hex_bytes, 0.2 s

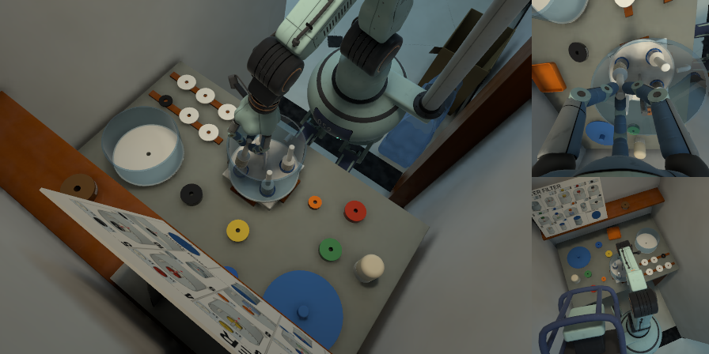R 2 739 427, -17 99 -2, 98 17 13, 9, tips 0 -12 146, 10 6 147, -12 7 146. Base. Camera 916, 5 91 42, 100 -6 0

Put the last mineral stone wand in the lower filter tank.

7F98208D9800800800FFF800800800800800800800800800800800800
